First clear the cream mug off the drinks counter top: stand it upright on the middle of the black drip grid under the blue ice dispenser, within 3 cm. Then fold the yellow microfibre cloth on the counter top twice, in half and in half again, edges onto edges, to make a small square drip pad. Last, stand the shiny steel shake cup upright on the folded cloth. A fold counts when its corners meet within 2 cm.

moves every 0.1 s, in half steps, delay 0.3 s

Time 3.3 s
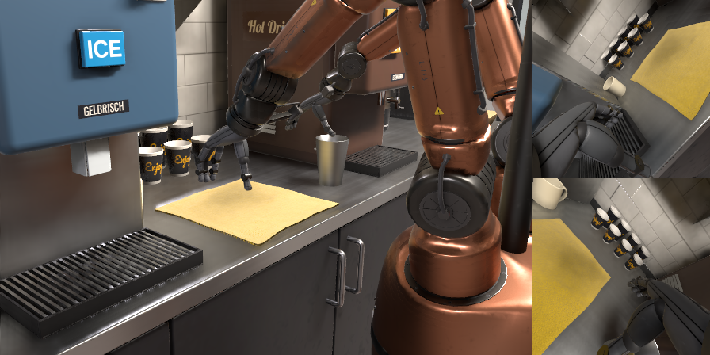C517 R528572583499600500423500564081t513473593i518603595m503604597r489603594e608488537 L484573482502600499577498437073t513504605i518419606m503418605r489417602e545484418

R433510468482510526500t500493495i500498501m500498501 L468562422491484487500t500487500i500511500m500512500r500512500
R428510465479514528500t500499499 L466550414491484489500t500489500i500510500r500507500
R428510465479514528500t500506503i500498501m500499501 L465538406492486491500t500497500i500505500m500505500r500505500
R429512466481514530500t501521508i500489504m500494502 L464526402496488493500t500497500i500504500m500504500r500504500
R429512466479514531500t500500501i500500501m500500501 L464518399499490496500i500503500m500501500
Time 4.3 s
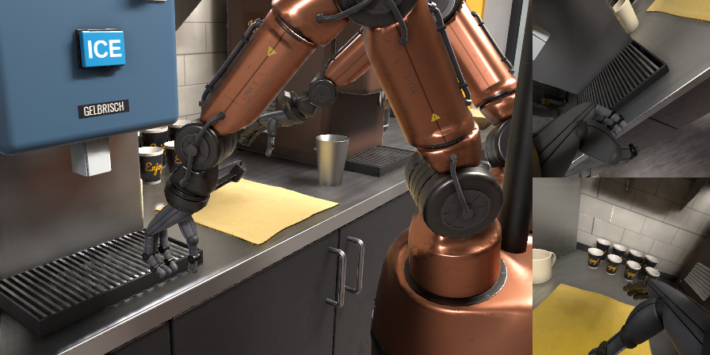C517 R492577566452584474441492580081t513485601i518595601m503596601r489598598e587495535 L468595439521597490588477459024t513479604i518443605m503440605r490440602e531491416

R428514465479514531500 L479506442499494498500
R426516463481514530500 L487504464
R423518463479512528500e438550474 L493502480
R417522461479512528500e434560469 L498500491
R411526458481514527500e433572468
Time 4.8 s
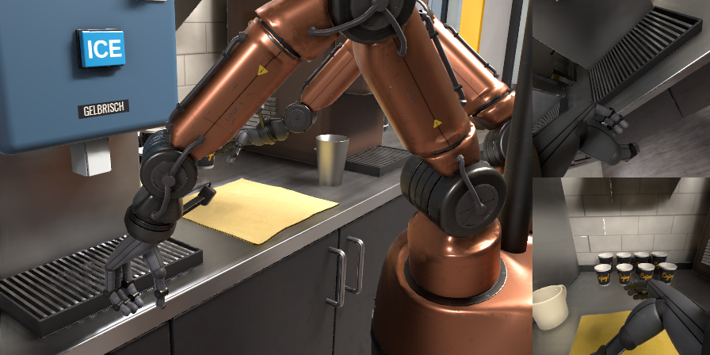C517 R471580556428561467455494589081t513481599i518597600m503597601r489598598e572504531 L460598418524597490590474465027t513480605i518441606m503440605r490440602e527495410

R418532460486510520500e440576470
R428534465492506515500
R445528476497504508500 L500498500
R467520486
R485510495
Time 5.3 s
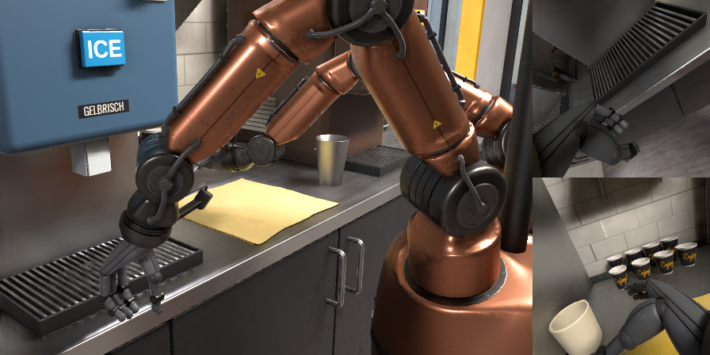C517 R448587545413537467464500593081t513481599i518597600m503597601r489598598e555521523 L459598416524597490590474465027t513481605i518441606m503440605r490440602e527496409

R496504498
hold
hold
R485504492t500503501i500498501r500498501
R470510483t500507503i500496502m500499501
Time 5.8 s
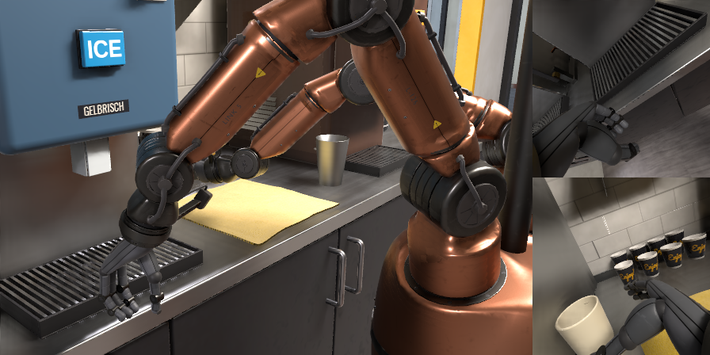C517 R441591542412535468466500594081t513481599i518597600m503597601r489598598e549531520 L459598416524597490590474465027t513481605i518441606m503440605r490440602e527496409

R458516478t500504501i500498501m500499500
R449518478t500507502i500496501m500498500
R451518479t500511503i500494502m500496501
R453518482500502500500t500499500i500497502m500497502r500495503
R463514487t500498500i500500501
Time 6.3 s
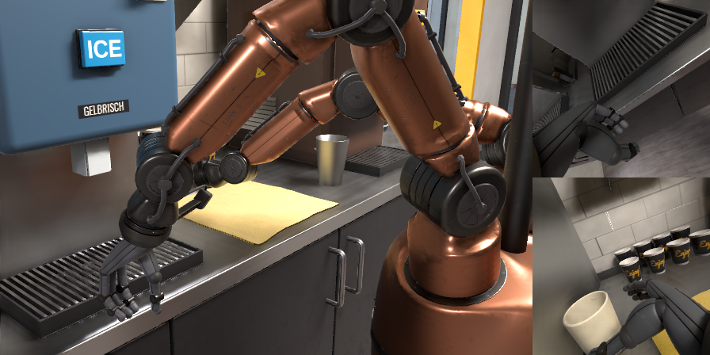C517 R432594538412535468465500594081t513487601i518594601m503596601r489596599e545541516 L459598416524597490590474465027t513481605i518441606m503440605r490440602e526496409

R473510487t500496500i500500501m500498502
R486504493t500502501i500498501m500500501
Rt500518503i500489503m500495501
Rt500503501i500498501m500499500
Rt500511502i500494502m500496501r500496500
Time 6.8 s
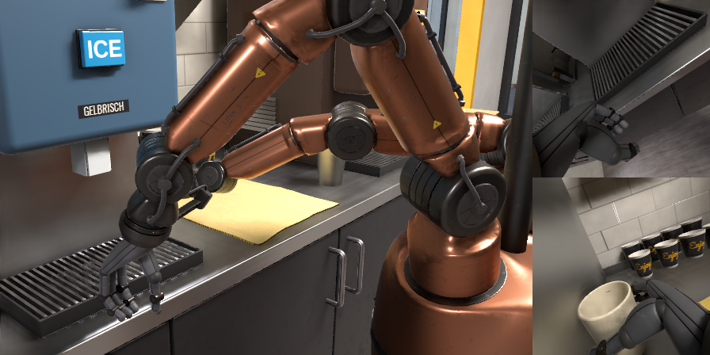C517 R423597534412535468466500594081t513488602i517591603m503593603r490591602e542556510 L459598416524597490590474465027t513481605i518441606m503440605r490440602e527496409

R500498500t501524502i500486503m500492502r500494500
Rt502544498i499474504m500486502
Rt502543497i499475503
Rt503547493i499468501m500486500r500493500
hold
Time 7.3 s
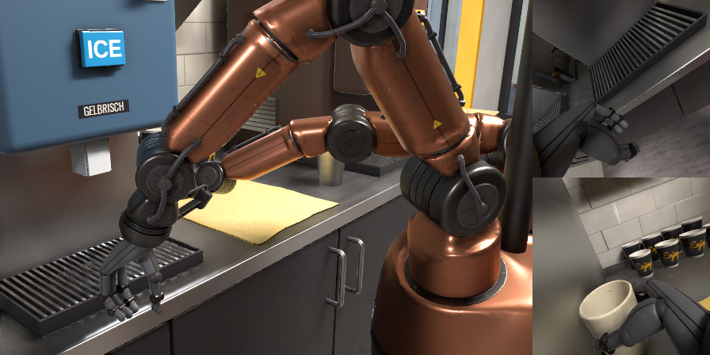C517 R423597534412535468466500594074t512499605i517586605m503585605r490586602e542556510 L459598416524597490590474465027t513481605i518441606m503440605r490440602e527496409

hold
Rr500492501
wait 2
R511488498
R525474495
R540454492
R554448486498498501500
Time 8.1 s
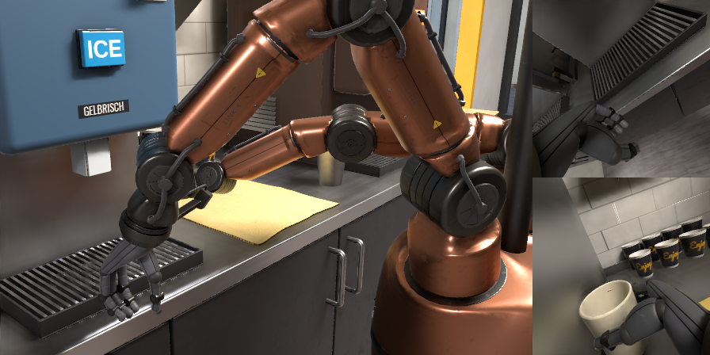C517 R423597534412535468466500594072t512499605i517584605m503583605r489582602e542556511 L459598416524597490590474465027t513481605i518441606m503440605r490440602e526496409

R564454474500496500500
R574464463500496500500e533406490
R580476452500494500500e535418483
R585484448500494500500
R587488444500494500500
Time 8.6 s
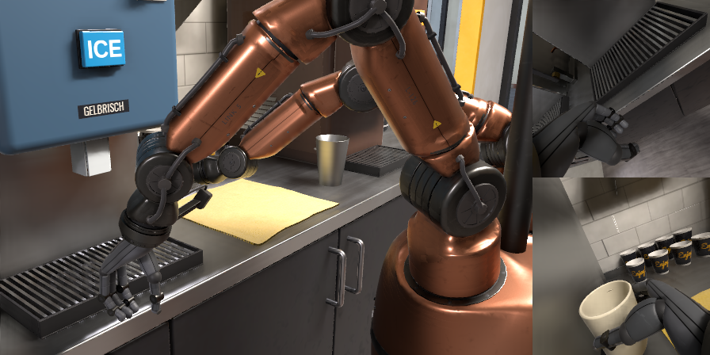C517 R437587530412535467465500594072t513499605i516584605m503583605r489582602e547532511 L459598416524597490590474465027t513481605i518441606m503440605r490440602e526496409

R583488440500494500500t502547493i501471501
R570490427500492500500
R552492416500492500500e520470459
R520494409500492500500e509488445
R486494407501492502500
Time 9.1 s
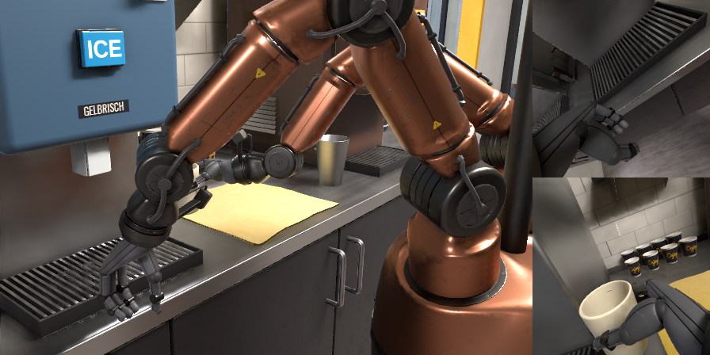C517 R459583515414535462460501592072t512499605i517584605m503583605r489582602e557513507 L459598416524597490590474465027t513481605i518441606m503440605r490440602e527496409

R459500412500494500500
R441500419500496500500
R434500422500496500500
R431500425500494500500
R432500429
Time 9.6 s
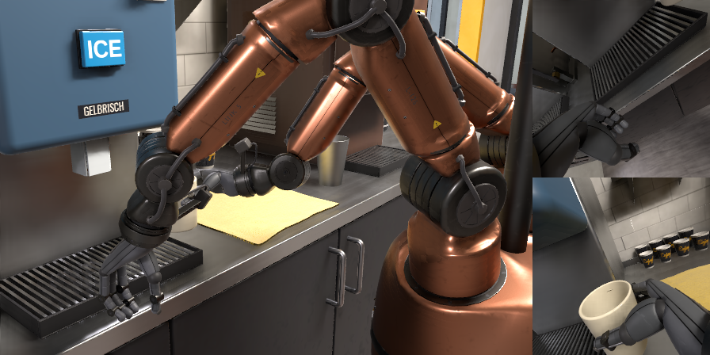C517 R458583490417535456454501589072t512499605i517584605m503583605r489582602e559511494 L459598416524597490590474465027t513481605i518441606m503440605r490440602e526496409

R437500435501496502500
R449500446e485556460
R461502460500498500500e487550466
R467506470500498500500
R472512477
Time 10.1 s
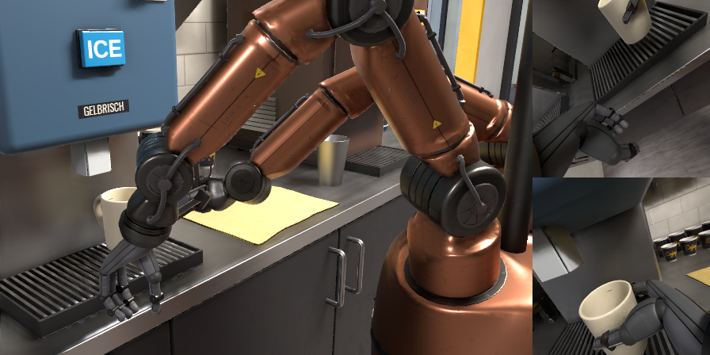C517 R440584470419535453450500586072t512499605i517584605m503583605r489582602e553526481 L459598416524597490590474465027t513481605i518441606m503440605r490440602e526496409

R482520489
R492522499
R498518504
R500510503
R501504502
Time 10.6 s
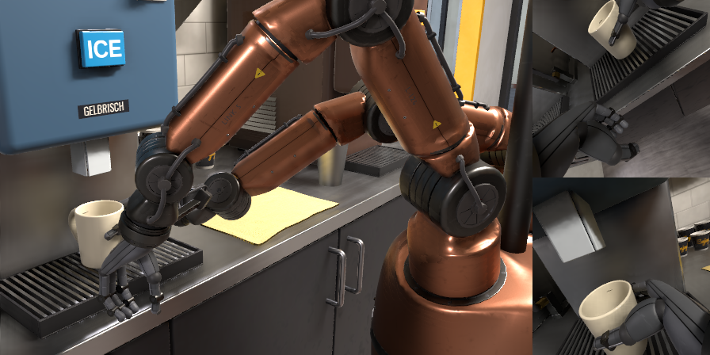C517 R432588463419535452449500586072t512499605i517584605m503583605r489582602e550538476 L459598416524597490590474465027t513481605i518441606m503440605r490440602e526496409

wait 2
R502502499t500535497i500478501m500490500r500495501
Rt500512501i500493501m500497500r500498500
Rt500499500i500501500m500501500r500501500
Rt500497500i500503500m500503500r500503500
Rt500496499i500505499m500505500r500504500
R500500500t499488495i500510495m500513496r500514496
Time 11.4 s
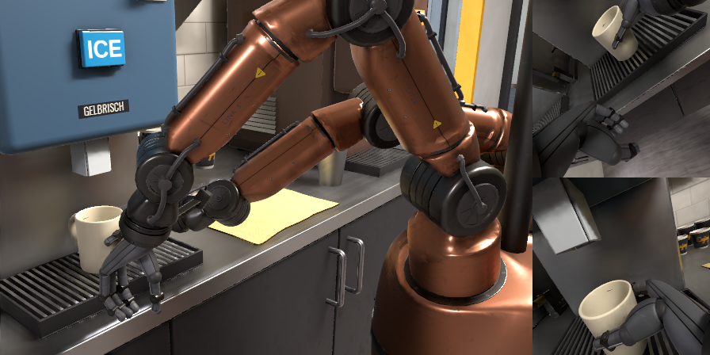C517 R432590464419535452449500586072t513498605i517584605m503583605r489582602e549541476 L459598416524597490590474465027t513481605i518441606m503440605r490440602e526496409

Rt499485493i500509495m500510496r500512497
Rt500490495i500509494
Rt502496498i500505496
Rt501500500i500502498
Rt499501501i500501499
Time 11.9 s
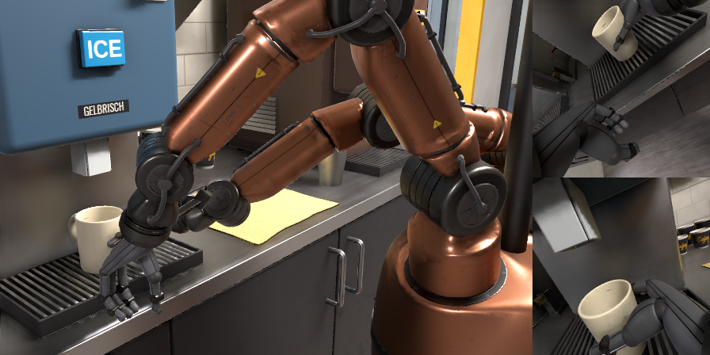C517 R432590464419535452449500586081t512487602i517593603m503594603r489594600e549541476 L459598416524597490590474465027t513481605i518441606m503440605r490440602e526496409

Rt500501500i500501499
Rt501500500
Rt500500499
Rt499499500
hold
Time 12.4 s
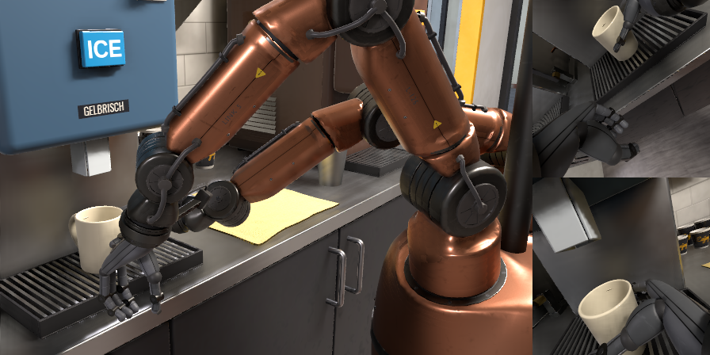C517 R432590464419535452449500586081t513484600i517593602m503596602r489596599e549541476 L459598416524597490590474465027t513481605i518441606m503440605r490440602e526496409

hold
R515494508
R531490518
R549484529500498500500
R561482537
R566480543502498496500
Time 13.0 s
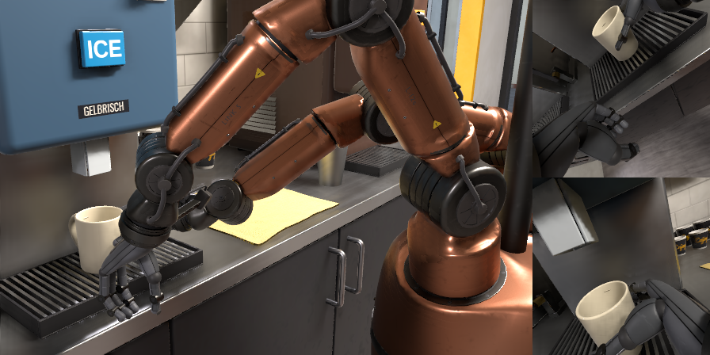C517 R434589465419535452449500586081t512483600i517593603m503596602r489596599e549539476 L459598416524597490590474465027t513481605i518441606m503440605r490440602e526496409

R567482551505498490500t500504502i500492502m500495503r500493503
R568486558510496487500t500513505i500485503m500489504r500487503
R570488564511494482500t500513504m500489503r500487503e535434541
R571490571513494481500t500512503i501491500m500489502r500489501e541436544
R572490575516494479500t500507501i501492499m500487500r500487500e543440547 L501498502
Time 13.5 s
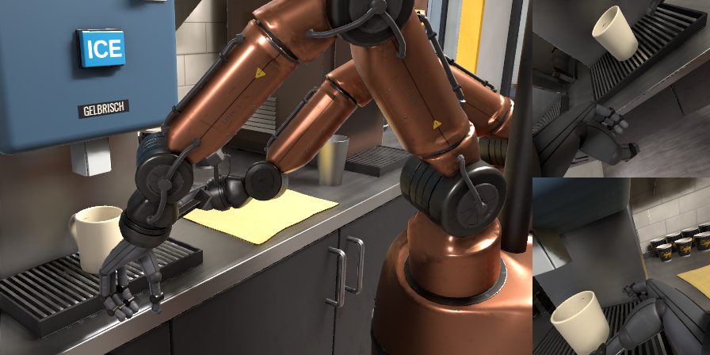C517 R453585479423541452447499585081t512486602i517585606m503592604r489591601e557516487 L459598416524597490590474465027t513481605i518441606m503440605r490440602e526496409

R572490575516492476500t500502500i500491499m500488500r500488500e546444548 L505498512501502502500
R574492574516492476500i500489500m500488500r500488500 L509496526505504503500
R572494575517494477500t500508500i500488500m500488500r500488500 L515494542508504506500
R572496572517492477500t500511500i500495500m500488500r500489500 L519492560511508509500
R572500572519492476500t500511500i500495500m500493500r500495500 L527492577513510512500
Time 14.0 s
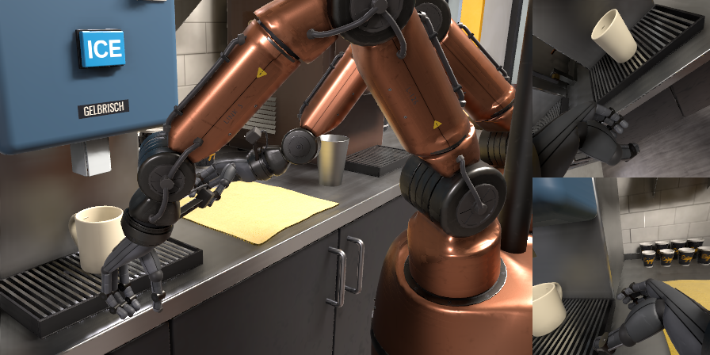C517 R471583497435560454442499582061t512498605i518570605m503575605r489573602e567502497 L460598418523597491590475463027t513481605i518441606m503440605r490440602e527496409

R574502574520492475500t500510500i500497500m500495500r500496500 L530490587516512513500
R572504572520490475500t500511500m500497500 L532490593516512513500
R571508571522490476500t500503500i500498500m500498500 L532492593515510514500
R571510571523492475500t501516497i500490498m500493499 L534494595513510512500
R571512568525490474500t500505499i500497499m500498499 L532494593511510509500
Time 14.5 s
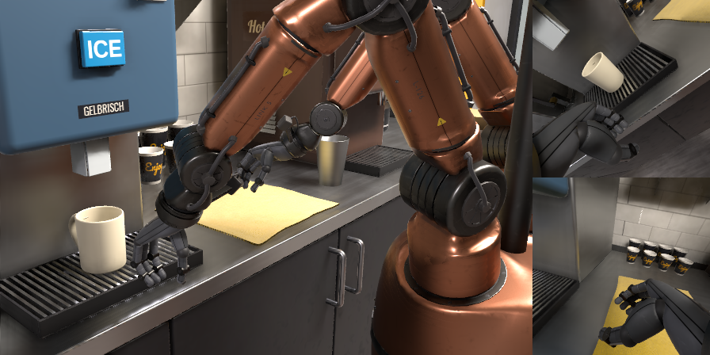C517 R492584518454580463436499577038t512511605i518561605m503562605r489562602e579492507 L466596438513599501588489453027t513481605i518441606m503440605r490440602e532492410

R570514566525490474500t501518496i500492498m500495499 L532494596508510509500
R568518568525490474500t500497501i500506501m500503500 L535496599506510510500
R567518566523490475500i500505501 L538498597504508507500
R569518565525490476500m500503501 L538500594500506506500
R568524568523490481500 L539502595497506505500
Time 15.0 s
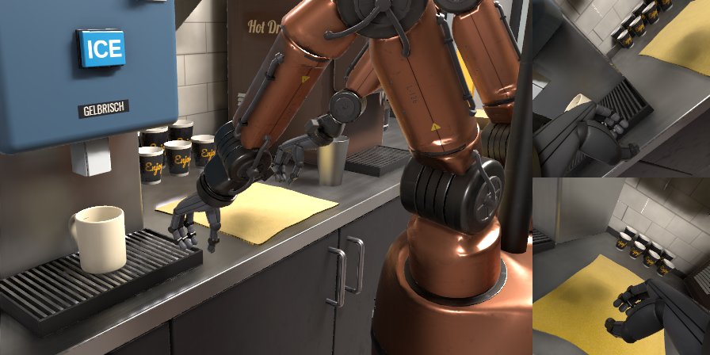C517 R513588537478595480429498570016t513526603i518553604m503556604r490560602e588487511 L475594464503600509583503445027t513481605i518441606m503440605r490440602e532493408

R567528569520492483500 L539504595494504505500
R559528563515492490500 L542506596491502502500
R547528552509494495500e497508537 L543508590491502502500
R534522540504496499500e496508532 L542514577493502501500
R522516523501498502500 L536518564496502501500
